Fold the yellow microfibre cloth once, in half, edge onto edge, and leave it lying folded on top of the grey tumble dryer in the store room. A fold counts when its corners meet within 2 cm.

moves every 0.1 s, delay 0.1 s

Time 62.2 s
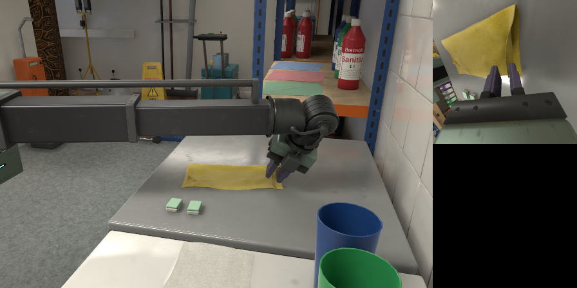C521 R533593443463583543591542497018e524553420

R487493500508502500500
R496498500503501500500
hold
hold
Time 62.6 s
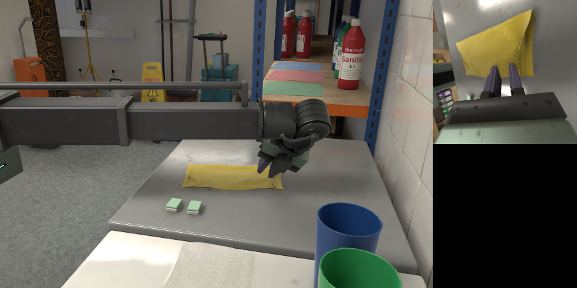C521 R528591443464578552591542499018e521553417

R498502502500496497482
R495504504500493494500
R496508503496495493500
R499512501491498492500
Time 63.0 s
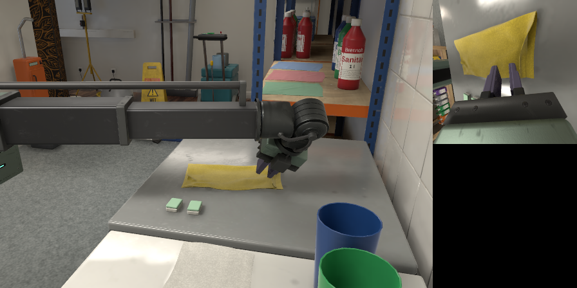C521 R527592444466580549593537505016e518553420

R500513500488500492500
R500511500488500492500
R500510500488500492500
R500509500488500492500
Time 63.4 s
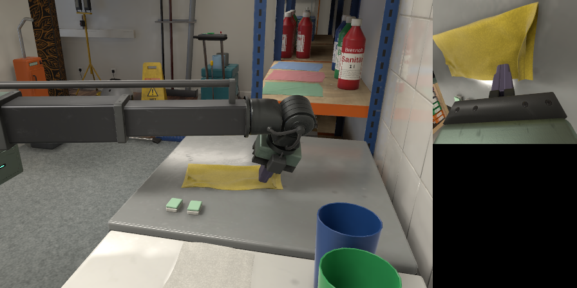C521 R527597444476591535597525500000e513553426

R500508500488500492500
R500507500488500492500
R500506499487500492500
R500505500488500492500
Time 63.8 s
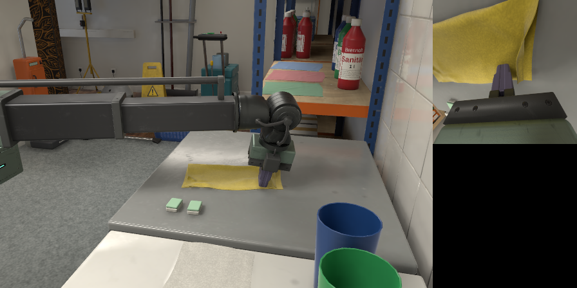C521 R527600444488598517599513497000e507553434

R501504500488500492500
R501504500489500493500
R501503500494500496500
hold
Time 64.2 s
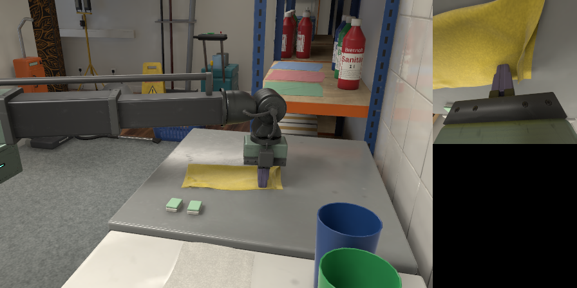C521 R527601444500600500600500496000e502553440

hold
R501502500501501500514
hold
R501502500501500501500
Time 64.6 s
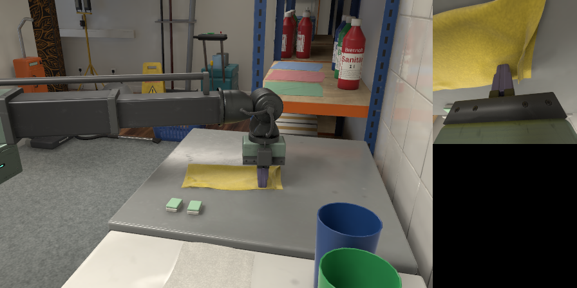C521 R527601444501600499600499495000e502553440

hold
hold
hold
hold
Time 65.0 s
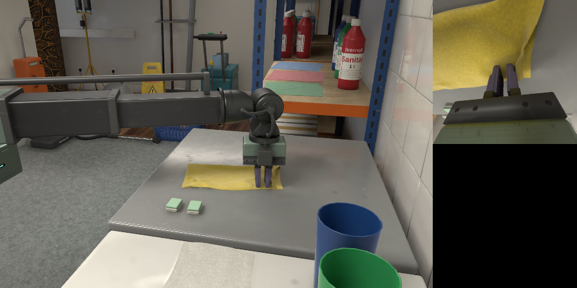C521 R527601444500600499600499496010e503553440

hold
R502502500501500500517
R505502499
R507502499501500501517
R510502499
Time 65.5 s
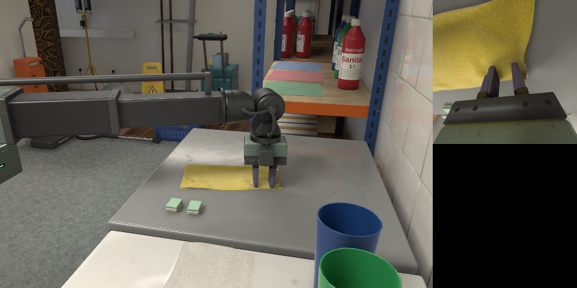C521 R529601443500600499600500496038e504553440

R510502500501501500518
R511502500
R510502499
R511502499
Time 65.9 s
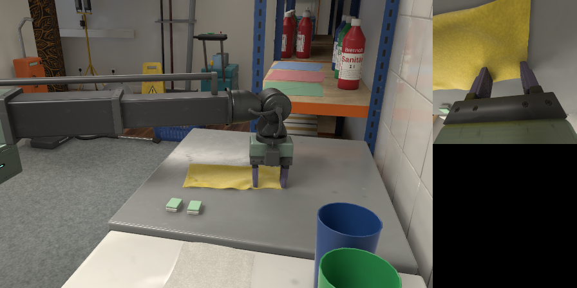C521 R531601443500600500600500495054e507553440

R510502499
hold
hold
hold
R504500500
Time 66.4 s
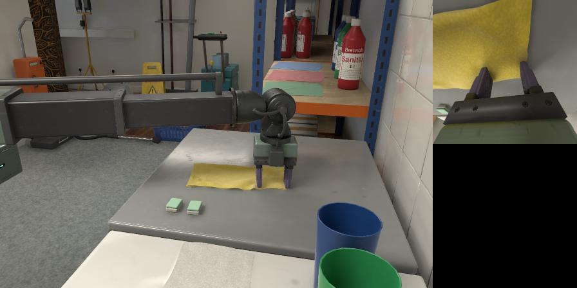C521 R533601443500600500600500495054e509553440

R504495500e501493500
R502487500e501486500
R499479500e500480500
R500474500e500478500
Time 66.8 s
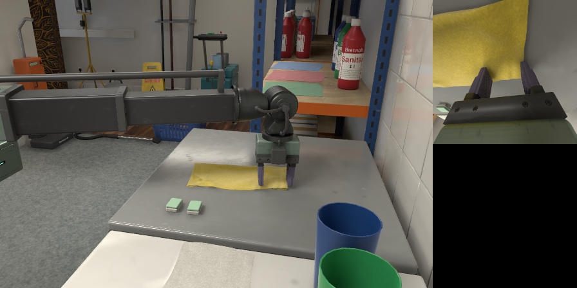C521 R534599443500600500600500495056e509550440

R501471500e501478500
R500471500e500478500
R499471500e500478500
R500471500e500479500
